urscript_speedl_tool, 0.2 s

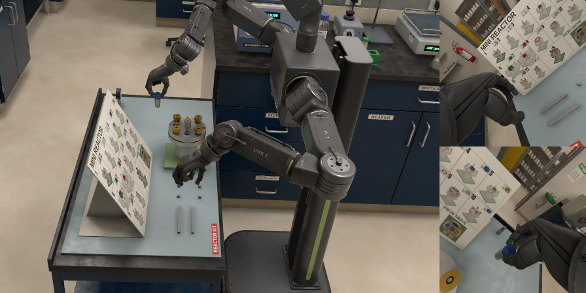R -143 923 1614, -1 100 0, -100 -1 -4, 17, tips 13 24 104, 19 53 105, 5 54 105, -9 35 47, -18 35 43. L -9 940 1163, 0 100 0, 100 0 4, 33, tips 12 -17 104, 20 -62 106, 5 -62 105, -8 -34 55, -18 -33 50. Base. Camera 1146, 5 57 82, 100 -8 0

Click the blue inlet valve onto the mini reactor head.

speedl(in_tool([0.181, -0.151, -0.059, 0.00, 0.00, 0.00]), a=5) # right
rq_move(248) # right
set_thumb([0.000, 0.000, 0.000]) # right
set_index([0.000, 0.000, 0.000]) # right
set_middle([0.000, 0.000, 0.000]) # right
set_ring([0.000, 0.000, 0.000]) # right
set_little([0.000, 0.000, 0.000]) # right
speedl(in_tool([0.000, 0.000, 0.000, 0.00, 0.00, 0.00]), a=5) # left
rq_move(153) # left
set_thumb([0.000, 0.000, 0.000]) # left
set_index([0.000, 0.000, 0.000]) # left
set_middle([0.000, 0.000, 0.000]) # left
set_ring([0.000, 0.000, 0.000]) # left
set_little([0.000, 0.000, 0.000]) # left
set_base([0.000, 0.000, 0.00])
